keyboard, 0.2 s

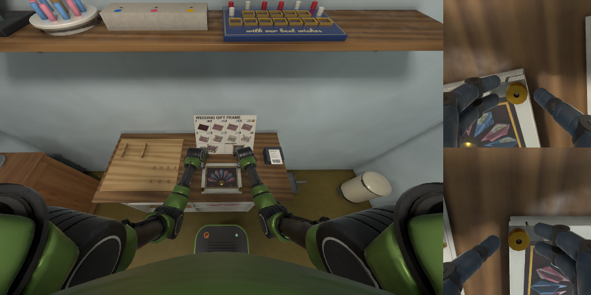R 118 918 447, 1 100 -4, 11 -4 -99, 38, tips 0 -28 146, 12 27 146, -12 27 147. L -121 917 444, -1 100 -4, 31 4 95, 38, tips 0 28 145, 12 -27 147, -12 -27 146. Base. Head 0 57. Camera 1786, 0 85 53, 100 0 0

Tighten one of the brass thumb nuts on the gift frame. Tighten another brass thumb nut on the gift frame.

R> x15 thumb 0 10 0 index 0 -10 0 middle 0 -10 0 L> x15 thumb 0 -10 0 index 0 9 0 middle 0 9 0
